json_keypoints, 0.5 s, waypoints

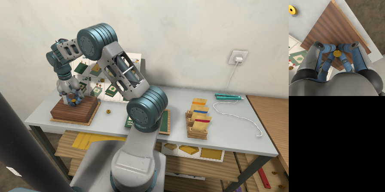R 386 412 80, 1 1 -100, -5 100 1, 19, tips 0 -17 157, 19 0 157, 0 21 157, -19 0 157. Base. Camera -159 -60 662, 75 12 -65, 18 -98 3
{"arm": {"points": [384.4, 410.1, 199.9, 386.7, 392.1, 79.6, 384.8, 431.5, 80.2], "thumb": [0.0, -17.4, 156.7], "index": [19.0, 0.0, 157.4], "middle": [0.0, 20.9, 157.4], "ring": [-19.1, 0.0, 157.4]}, "base": [0.0, 0.0, 0.000]}

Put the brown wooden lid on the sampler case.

{"arm": {"points": [384.8, 408.3, 197.9, 387.4, 381.1, 77.5, 384.7, 438.6, 78.3], "thumb": [0.0, -29.6, 156.5], "index": [31.2, 0.0, 157.3], "middle": [0.0, 32.9, 157.3], "ring": [-31.6, 0.0, 157.1]}, "base": [0.2, 0.0, 0.000]}
